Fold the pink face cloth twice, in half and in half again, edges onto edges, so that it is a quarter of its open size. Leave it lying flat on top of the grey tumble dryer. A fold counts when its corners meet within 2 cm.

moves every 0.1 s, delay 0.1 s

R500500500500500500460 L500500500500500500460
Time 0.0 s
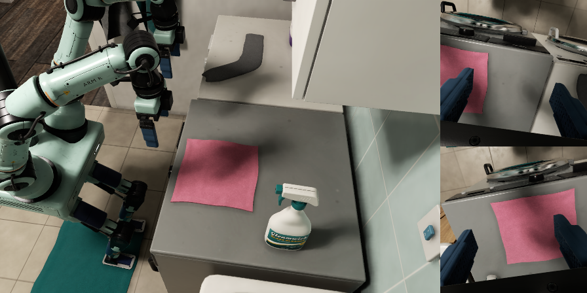C552 R463659387500600500514500599094e396627369 L467655447500600500514500599094e405625479

R501505498500500498460 L501506496500500498460
R502513495499500495460 L503514490499500495460
R504524491498500490476 L507526482498500490476
R506533487498500486500 L509536475498500485500
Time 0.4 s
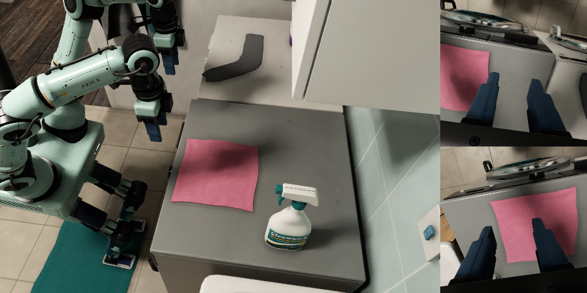C552 R464661386503600500514500599032e394626368 L468658446503600500514500599030e404624479

R507540484497500483500 L511544470497500482500
R507543483497500481500 L511547467497500481500
R507545484497500481500 L512549467496500481500
R508547484497500481500 L511550468496500481500
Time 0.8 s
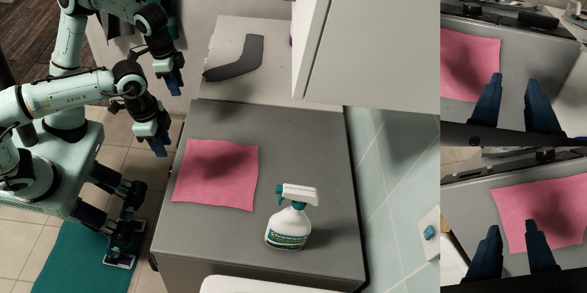C552 R466675381522597496515501599030e384623361 L472672436523597497514499599030e399623482

R508549485497500482500 L511551471497501482500
R507550487498500482500 L510552474497501483500
R506550489498499484500 L509554478497501485500
R505551491498499486500 L508556482497500486500
